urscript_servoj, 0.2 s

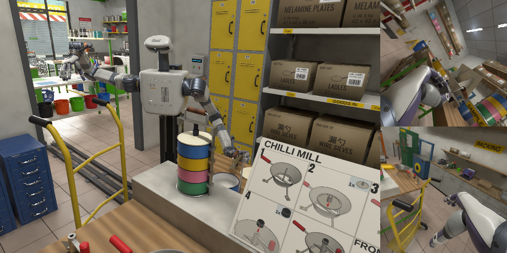R joints 71 106 -31 119 115 -70 31, 385 -384 420, 20 36 -91, 98 -4 20, 96, tips 15 -12 123, 21 106 124, 4 106 125, -13 107 122, -28 104 102. L joints -46 14 29 97 31 43 95, 280 526 21, 95 -18 25, -15 -98 -12, 16, tips 15 -32 124, 21 -62 125, 4 -63 125, -12 -58 122, -28 -59 109. Torso joints 668. Base. Camera 1531 521 638, -92 -21 -34, -23 97 2
servoj([1.2477, 1.8572, -0.5352, 2.0751, 2.0009, -1.2193, 0.5407]) # right
rq_move(0) # right
set_thumb([0.015, -0.012, 0.123]) # right
set_index([0.021, 0.106, 0.124]) # right
set_middle([0.004, 0.106, 0.125]) # right
set_ring([-0.013, 0.107, 0.122]) # right
set_little([-0.028, 0.104, 0.102]) # right
servoj([-0.8004, 0.2381, 0.5016, 1.6977, 0.5455, 0.7541, 1.6634]) # left
rq_move(213) # left
set_thumb([0.015, -0.032, 0.124]) # left
set_index([0.021, -0.062, 0.125]) # left
set_middle([0.004, -0.063, 0.125]) # left
set_ring([-0.012, -0.058, 0.122]) # left
set_little([-0.028, -0.059, 0.109]) # left
set_torso([0.668])
set_base([0.000, 0.000, 0.0000])

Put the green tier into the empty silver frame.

servoj([-0.8126, 0.2240, 0.5033, 1.7317, 0.5865, 0.6892, 1.6847]) # left
rq_move(253) # left
set_thumb([0.019, -0.063, 0.111]) # left
set_index([0.020, -0.041, 0.117]) # left
set_middle([0.004, -0.054, 0.121]) # left
set_base([0.000, 0.000, 0.0001])
